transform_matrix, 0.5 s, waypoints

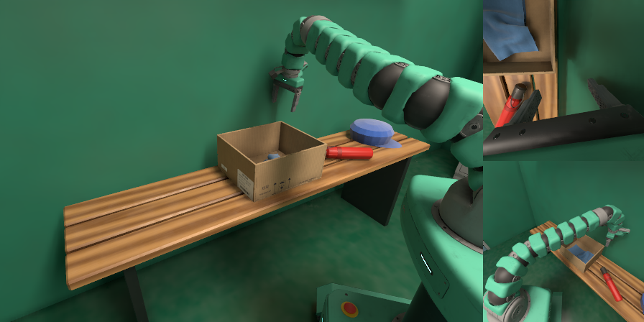R 487 -612 208, 12 -13 -98, 85 -50 17, 90. Camera 390 493 542, 21 -85 -48, -97 -25 1
matrix: 0.515 0.848 0.121 0.487 0.856 -0.502 -0.127 -0.612 -0.047 0.169 -0.984 0.208; gripper: 0.090

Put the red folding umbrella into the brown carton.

matrix: 0.895 0.446 0.017 0.309 0.446 -0.894 -0.041 -0.594 -0.003 0.044 -0.999 0.208
